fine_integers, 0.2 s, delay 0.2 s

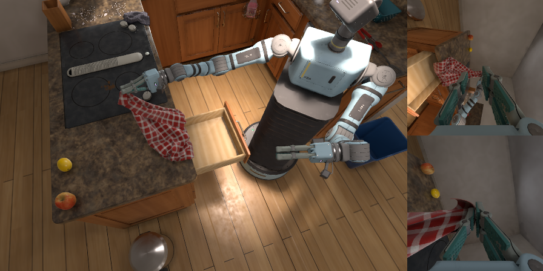R 562 -698 1237, 80 -60 3, -16 -17 97, 2. L 553 -45 1253, 39 -89 -24, 23 -16 96, 30. Camera 923 -159 1970, -39 -20 -90, -45 89 0
56247,-69830,123699,15241,5445,9115,180,55297,-4484,125259,17486,5038,1958,3007

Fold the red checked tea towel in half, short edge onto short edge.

55956,-69971,119424,15549,5592,8773,5,55345,-4439,125237,17484,5039,1956,3007
